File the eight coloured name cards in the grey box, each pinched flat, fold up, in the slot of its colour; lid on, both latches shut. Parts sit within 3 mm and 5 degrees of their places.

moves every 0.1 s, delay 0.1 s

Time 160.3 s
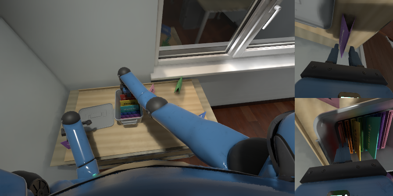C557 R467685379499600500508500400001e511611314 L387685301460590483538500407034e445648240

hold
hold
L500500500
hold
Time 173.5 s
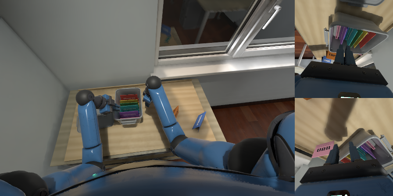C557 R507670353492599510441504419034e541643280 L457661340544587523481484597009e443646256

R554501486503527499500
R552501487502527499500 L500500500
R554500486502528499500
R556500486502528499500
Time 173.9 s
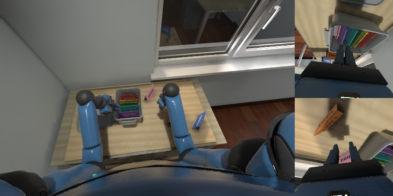C557 R530670347498598518413507450034e549647267 L457661340543587523481484597009e443646256

R557501486501528499500
R556503487501527500500
R554503488502527501500
R552502489504527500500
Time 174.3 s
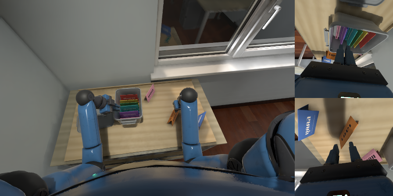C557 R554670341505598519401508490034e552648258 L457661340543587523481484597009e443646256

R552501489506527500500
R552502488506527501500
R550504487506526501500
R546507488506523501500
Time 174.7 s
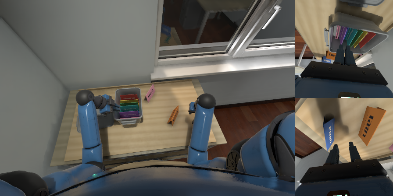C557 R577671336512597523405504531034e552648253 L457661340543587523481484597009e443646256

R533509492505516501500
R520509495503509500500
R509507498501505500500
R503504500
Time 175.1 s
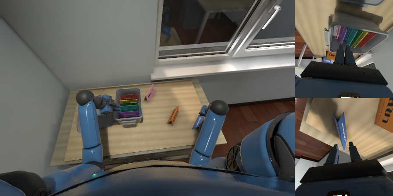C557 R591674332516595526415500553034e551648250 L457661340543587523481484597009e443646256

R501502500
hold
hold
hold
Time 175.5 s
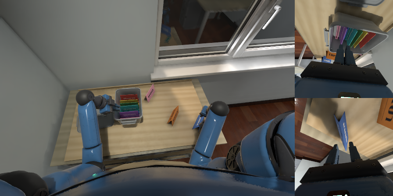C557 R592675332516595526417499555034e551648250 L457661340543587523481484597009e443646256

hold
R500507500
R499515500
R499520499
R499521499
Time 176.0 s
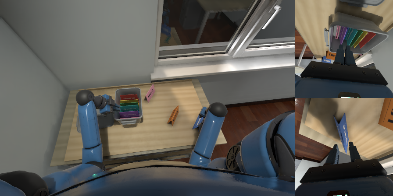C557 R592680332516595526417499555034e550648249 L457661340543587523481484597009e443646256

R499517499
R499512500500500499466
R499506500
R499502499
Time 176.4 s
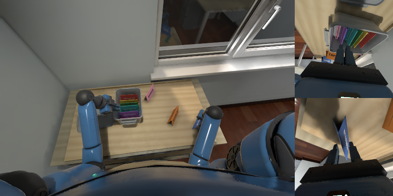C557 R592687332517595526416500555034e549647246 L457661340543587523481484597009e443646256

R500500499
hold
hold
hold
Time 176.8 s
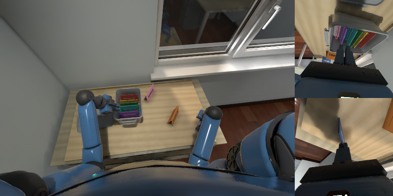C557 R592687332517595526417500555002e549647246 L457661340543587523481484597009e443646256

hold
R500499500 L500500499
R500488500 L502500491
R501473500 L504500482501500500500
R502459498 L505500471502499500500
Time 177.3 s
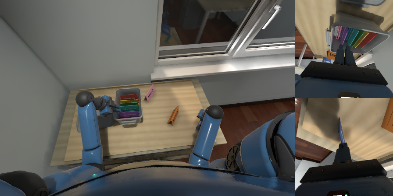C557 R592683332517595526417500555001e549647246 L458661337543587523481483597009e443647254

R502451497501499500500 L505500466502499500500
R498448498502498500500 L504499472
R490449499503495499500 L503499482501500499500
R474460503504487497500 L501500492
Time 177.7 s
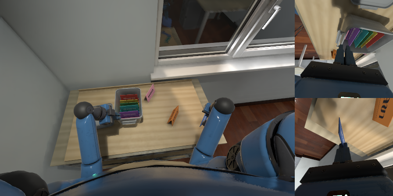C557 R591662331517594529415499553001e552648253 L460660325543586526480481596009e445648242

R459473506505479496500
R449485507504474497500
R445493507503472499500
R444497507502471499500
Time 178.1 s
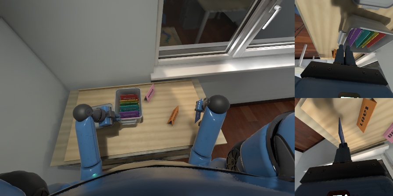C557 R573651333511592539403501524001e552648251 L460661323544586526480481596009e446648238

R445497508501470499500
R444499509502470499500
R443501509503470499500
R442500508502470498500
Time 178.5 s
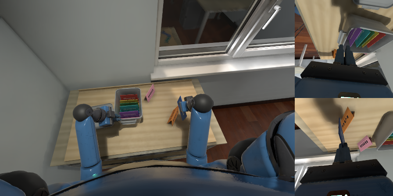C557 R549651337495590542402504480001e552648250 L460661323544586526480481596009e446648239

R442499508501470498500
R442500508501470499500
R442501508501471499500
R444500508500471498500
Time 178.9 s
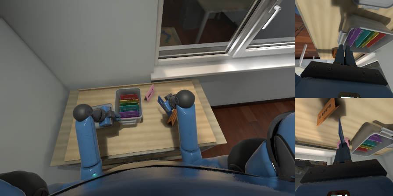C557 R524651340480590538420508440001e552648256 L460661323544586526480481596009e446648239

R446500508499471497500
R446501508499471498500
R446503507500471499500
R446502507499472499500
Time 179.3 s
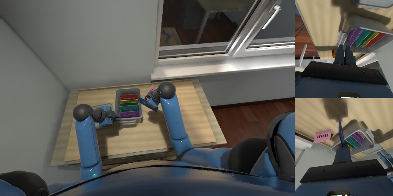C557 R501651344470592526453510412001e546646269 L460661323544586526480481596009e446648239

R446500508498473498500
R448500510497474498500
R454501509497476499500
R466501507498482500500
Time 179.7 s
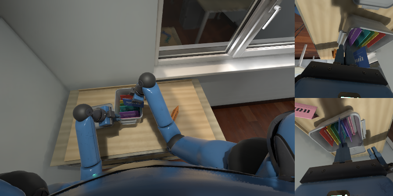C557 R478652348465593510491507401001e535641283 L460661323544586526480481596009e446648239

R479501504499489500500
R489501502500494500500
R495500500500497500500 L501499499
R497499500
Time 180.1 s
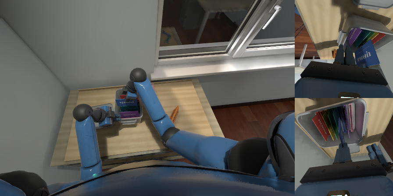C557 R470652349465594503507506400001e529637289 L460661323544586526480481596009e446648239

hold
hold
hold
hold
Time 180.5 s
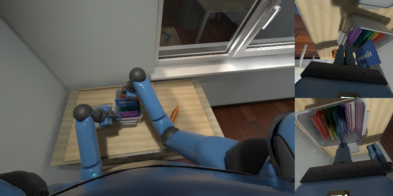C557 R470652349465594503507506400001e528637290 L460661323544586526480481596009e446648239

R501512501498500499500
R501526503496499497500
R502540503496499497500
R502547503
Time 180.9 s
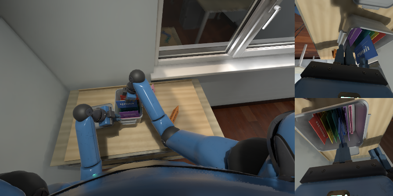C557 R470660350467595499508502400001e529637290 L460660323544586526480481596009e446648239

R501541501499500499500
R501528499
R500517499
R499510499
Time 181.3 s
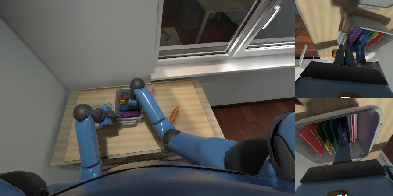C557 R470676350469595497509499400001e531638287 L460661323544586526480481596009e446648239

R500508500
R500509500
R500511500500499501500
R501513500500497500500
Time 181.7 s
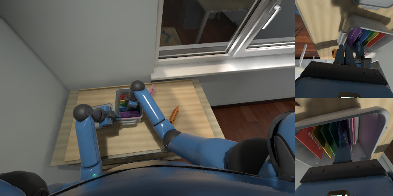C557 R470680351469595497509500400001e531639286 L460661323544586526480481596009e446648239

R501512500500496500500
R500510500500497500514
R500506500500498500508
hold
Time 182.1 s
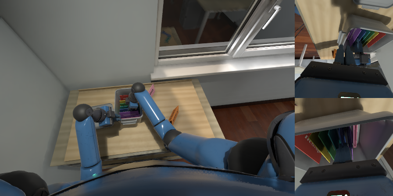C557 R470685351468595496513500401001e531639287 L460660323544586526480481596009e446648239

R500500500
hold
hold
R500498500 L500499498
R500488500 L502499490
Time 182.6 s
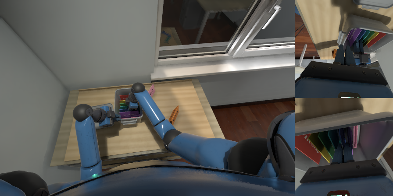C557 R470686351469595495514500401009e531639287 L460661323544586526480481596009e446648239

R501475502500499500500 L503499481
R506466507501495499500 L504499471
R514464515502489498525 L505499465
R524477525503481496500 L505500471
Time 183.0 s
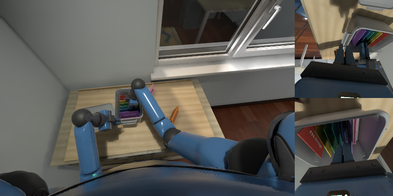C557 R471676352469595495517500401009e531638289 L461660315544586526480481596009e447647231

R532493534504474495500 L503501481
R535501539503472495500 L501502491
R535501541503472495500
R534501540503472496500
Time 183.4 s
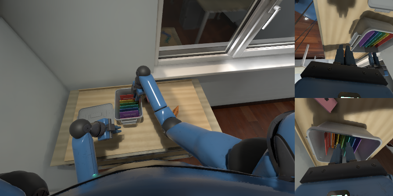C557 R484671366478597490550503414024e530631301 L462660307544586527480480596009e449646221

R532502536502472496500
R529505531501474497500
R524509527501478497500
R516511519501485498500
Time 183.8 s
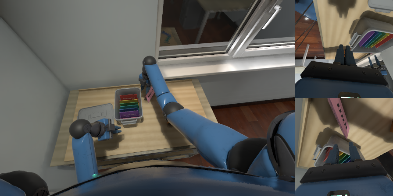C557 R498672382488598485581501441034e531620315 L462661306544586526480481596009e449646220

R508509510501492499500
R503507503
R501504500501499500500
hold
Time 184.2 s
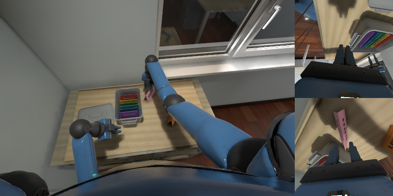C557 R503676387492598484589500454034e531615320 L462661306544586526480481596009e449646220

R500500500500500500500
hold
hold
hold
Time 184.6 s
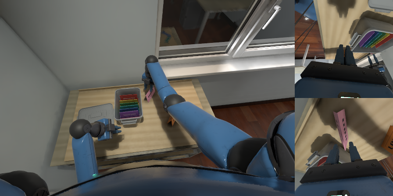C557 R503677388492598484589500455034e531615320 L462661306544586526480481596009e449646221

hold
R500512499
R500523498
R501525499
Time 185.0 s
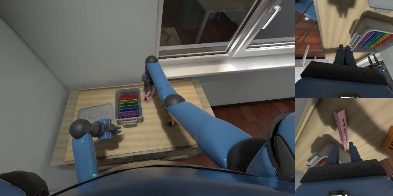C557 R503679388492598484589500455034e531615321 L462661306544586526480481596009e449646221

R500521500500500500466
R500512500
R500503500
hold
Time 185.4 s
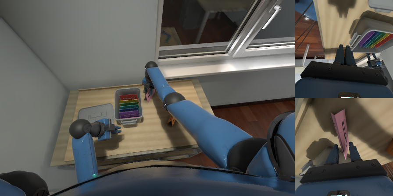C557 R503688387492598484589499455034e531613322 L462661306544586526480481596009e449646220

hold
hold
R500499500
R500487501
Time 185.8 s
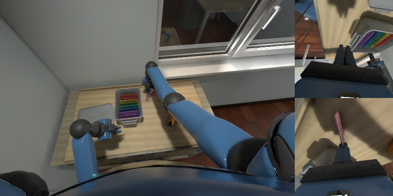C557 R503687387492598484589500455001e531613322 L462661306544586526480481596009e449646221

R500472502
R500458502499500499500
R500450503496500498500
R498445506493500498500
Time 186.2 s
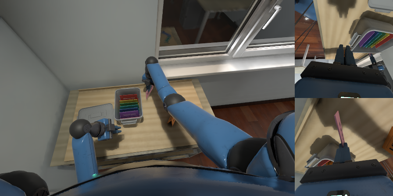C557 R503677388493598484589499455001e531614321 L462661306544586526480481596009e449646220

R494444507491501497500
R479453507494507498500
R463463505500514500500
R452476500507519504500
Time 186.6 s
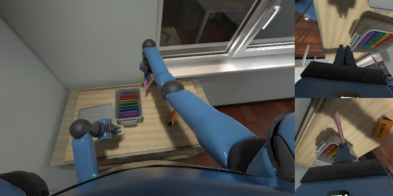C557 R499654391495597475587492451001e527600330 L462661306544586526480481596009e449646220

R447484496511523507500
R449492485509526507500
R455495474505526507500
R469500461502523506500
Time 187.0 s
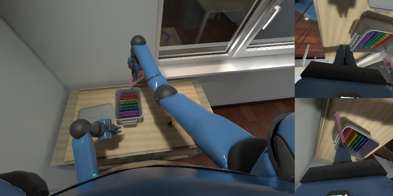C557 R477646389481598491566505425001e521606323 L462661306544586526480481596009e449646221

R484502453501521504500
R494505447501518504500
R498506444502515504500
R501507445502513504500
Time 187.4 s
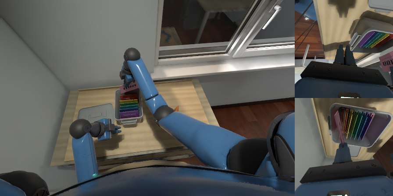C557 R468646369473596502538512408001e521624306 L462661306544586526480481596009e449646220

R502506447502513504500
R502507450501512504500
R502508455499511503500
R501510468498508501500
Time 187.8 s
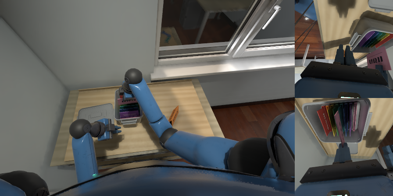C557 R468649346468594511517518403001e527638286 L462661306544586526480481596009e449646221

R500512481498505499500
R499510492
R499506498
hold
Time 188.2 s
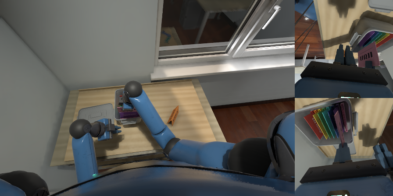C557 R468653336469594512509516402001e530642279 L462661306544586526480481596009e449646221

R500501500
R500500500
hold
hold
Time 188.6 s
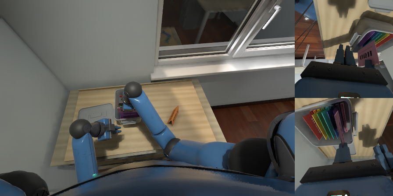C557 R468654336469594512509515402001e531642278 L462661306544586526480481596009e449646221

R499509503497500497500
R497519505494500494500
R494530506492499492500
R493537506491499491500
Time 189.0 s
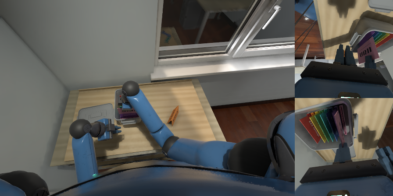C557 R467660337474596506510509401001e529641280 L462661306544586526480481596009e449646221

R496539504493500494500
R500536502497500497500
R501527500
R500517498 L501499499
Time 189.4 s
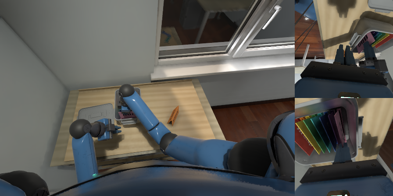C557 R466676339483598497511499401001e527639283 L462661306544586526480481596009e449646220

R500510499
R500507500
R499506500
R499508500
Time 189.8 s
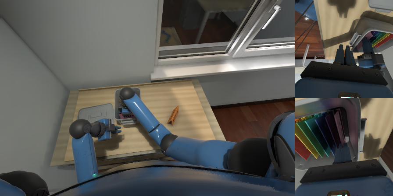C557 R465681339482598498511500401001e527640282 L462660306544586526480481596009e449646221

R500510500500498500500
R501512499500497500500
R500511499500497500500
R500510499500497500514
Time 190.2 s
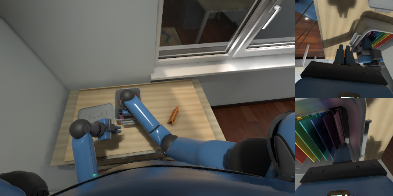C557 R465686338482598497514500401001e528640281 L462660306544586526480481596009e449646221

R500506500500498500508
hold
R500504500500499500500
hold
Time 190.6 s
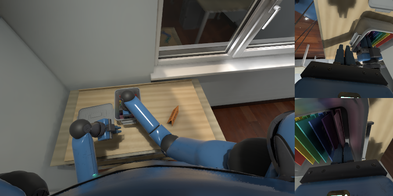C557 R465687339482598497516500401014e528640282 L462660306544586526480481596009e449646221

hold
R500497499
R501486498
R502474498
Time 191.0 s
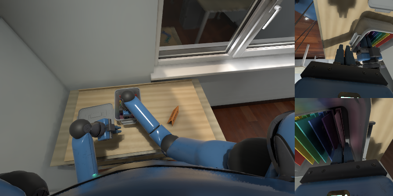C557 R465687338482598497516500401009e528640281 L462660306544586526480481596009e449646221

R508464500501497499500
R518461501502494499525
R532472503504490499500
R545487504506487499500
